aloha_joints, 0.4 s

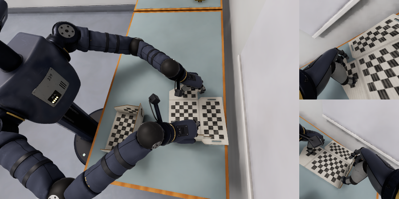R joints 80 17 -66 74 -111 66 -145, 651 33 136, -11 28 -95, 91 40 1, 47, tips 15 4 123, 15 89 124, 6 43 74, -10 41 66, -21 39 60. L joints 52 31 -42 91 25 -94 56, 640 244 28, -3 -1 -100, -91 -42 3, 47, tips 15 -5 124, 15 -89 124, 6 -44 75, -10 -40 66, -21 -39 59. Torso joints 630. Camera 685 -177 764, -28 39 -88, 93 34 -14
[0.913, 0.550, -0.731, 1.591, 0.435, -1.648, 0.979, 0.49, 0.015, -0.005, 0.124, 0.015, -0.089, 0.124, 0.006, -0.044, 0.075, -0.010, -0.040, 0.066, -0.021, -0.039, 0.059, 1.395, 0.293, -1.158, 1.293, -1.939, 1.157, -2.526, 0.49, 0.015, 0.004, 0.123, 0.015, 0.089, 0.124, 0.006, 0.043, 0.074, -0.010, 0.041, 0.066, -0.021, 0.039, 0.060, 0.630]

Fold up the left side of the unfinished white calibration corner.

[0.885, 0.544, -0.736, 1.571, 0.404, -1.626, 1.011, 0.49, 0.015, -0.004, 0.123, 0.015, -0.089, 0.124, 0.006, -0.044, 0.075, -0.010, -0.040, 0.066, -0.021, -0.039, 0.059, 1.406, 0.273, -1.189, 1.375, -1.970, 1.187, -2.474, 0.49, 0.016, 0.005, 0.123, 0.015, 0.089, 0.124, 0.006, 0.043, 0.074, -0.010, 0.041, 0.066, -0.021, 0.039, 0.060, 0.630]
